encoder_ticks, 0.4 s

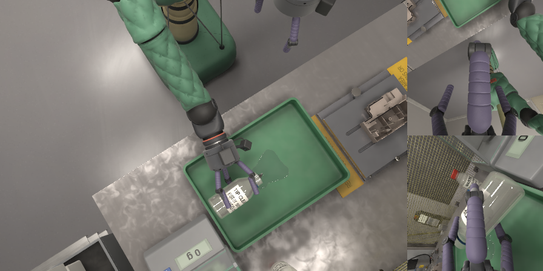R joints 12 44 34 56 1 -35 4, 855 -306 98, 97 -15 -21, -22 -89 -41, 78. L joints -32 57 -8 40 -17 102 30, 604 -67 365, 0 0 -100, 0 -100 0, 102. Torso joints 253. Camera 814 -393 1007, -16 10 -98, 54 84 0
2181,2547,2433,2685,2058,1644,2092,78,1687,2696,1958,2498,1850,3205,2386,102,253

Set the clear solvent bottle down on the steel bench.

2181,2548,2433,2684,2060,1640,2063,66,1687,2696,1958,2498,1850,3204,2386,102,253
